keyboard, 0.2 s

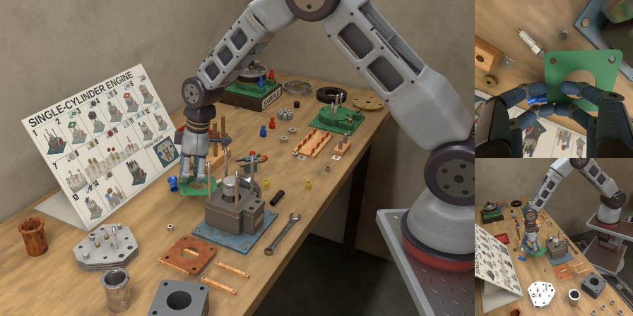R -124 709 1067, -17 99 -2, 14 0 -99, 17, tips 18 -16 131, 18 17 131, -18 6 130, -18 -6 130. Base. Camera 761, 0 52 86, 100 0 0

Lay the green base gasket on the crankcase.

> r8 x15
